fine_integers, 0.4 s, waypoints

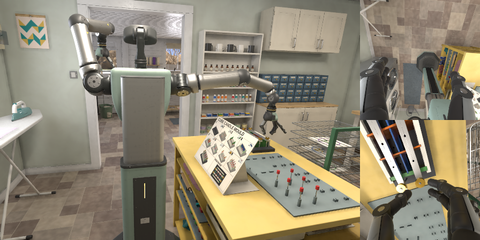R 76 -864 980, -2 0 -100, -24 -97 1, 34, tips 0 -27 145, 23 25 146, 0 25 147, -23 102 129. L 505 224 1361, 0 0 -100, 0 -100 0, 126, tips 0 76 145, 23 -74 147, 0 -74 147, -23 -74 147. Base. Camera -1139 54 1432, 94 -23 -26, -23 -97 3
7558,-86377,98005,31156,-3748,-294,3400,0,-2687,14505,2303,2480,14616,0,2483,14700,-2303,10237,12923,50520,22415,136147,-31405,20,-21,12610,0,7574,14486,2303,-7408,14653,0,-7408,14653,-2303,-7408,14653,0,0,0

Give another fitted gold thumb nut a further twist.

8111,-86623,97700,30700,7172,-166,3421,0,-2770,14467,2303,2579,14603,0,2493,14694,-2303,10201,12979,50601,22404,136130,-31412,-1,-18,12610,0,7574,14486,2303,-7408,14653,0,-7408,14653,-2303,-7408,14653,70,-14,4
